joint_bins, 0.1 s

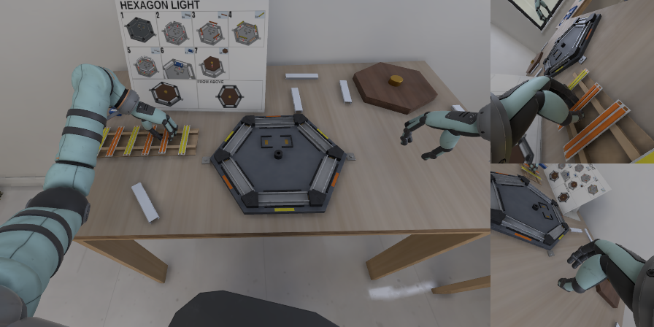R joints 55 81 -44 111 105 -59 15, 511 -256 122, 4 3 -100, 73 68 6, 32, tips 12 17 104, 17 62 105, 3 62 105. L joints 39 38 10 74 117 -129 -26, 527 345 20, 2 -5 -100, -22 98 -5, 15, tips 13 -25 104, 18 -53 105, 4 -53 105. Torso joints 229. Base. Head 12 46. Camera 145 17 493, 57 15 -81, 21 -98 -3

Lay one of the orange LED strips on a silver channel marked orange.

128 128 128 128 128 128 128 102 128 128 128 128 128 128 128 128 128 128 129 127 129 130 128 130 1 128 128 128 128 128 128 128 128 128 128 128 128 128 128 128
